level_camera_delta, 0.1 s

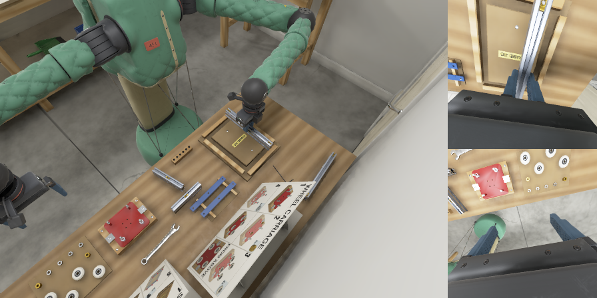R -481 698 209, 0 100 0, -67 0 -74, 110. L 112 860 592, 0 100 0, 71 0 71, 20. Base. Camera 974, 1 87 49, 100 -2 0

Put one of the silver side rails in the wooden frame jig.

R500500500500500500500 L459506466499498501492 B500500500
